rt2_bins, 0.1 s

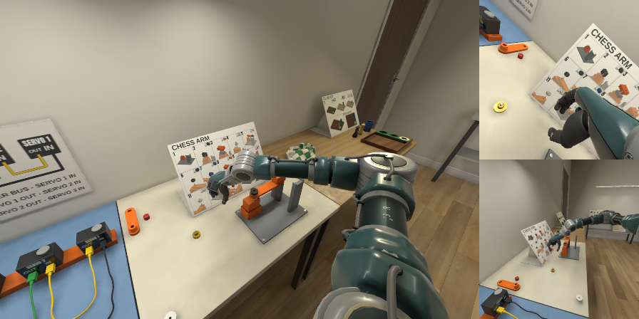R 525 -356 883, 5 2 -100, 100 3 5, 37, tips 16 21 124, 23 72 125, 7 72 125, -10 40 66, -22 39 60. Base. Head -44 33. Camera 117 -68 1371, 60 -58 -54, -70 -72 0

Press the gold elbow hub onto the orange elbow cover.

0 127 148 122 129 128 132 157 128 128 128 128 128 128 128 128 128 128 128 128 128 128 128 128 128 128 128 128
